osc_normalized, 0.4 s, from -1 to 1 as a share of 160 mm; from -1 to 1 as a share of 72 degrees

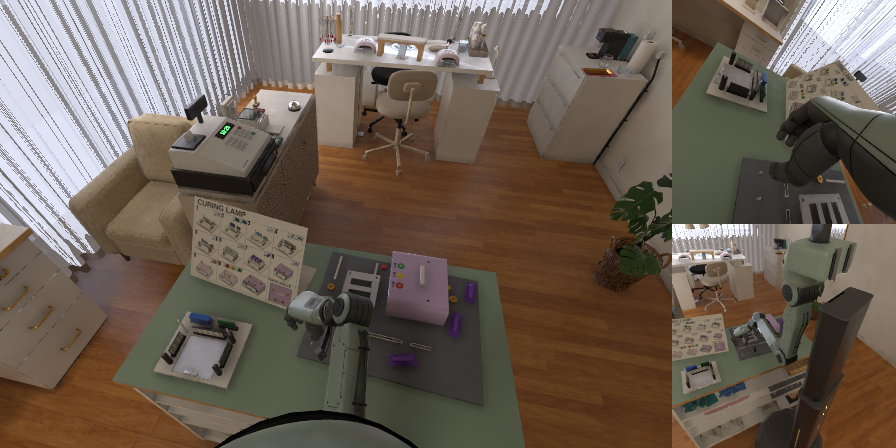R 533 1 144, 5 4 -100, 72 69 6, 40, tips 19 27 149, 31 86 150, 8 86 150, -13 48 80. Base. Camera 109 -13 990, 69 -11 -72, -16 -99 0

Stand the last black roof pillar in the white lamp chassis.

[-0.139, -0.504, -0.131, 0.010, 0.002, -0.046, 0.31, 0.000, 0.000, 0.000, 0.000, 0.000, 0.000, 0.000, 0.000, 0.000, 0.000, 0.000, 0.000, 0.000, 0.000, 0.000]
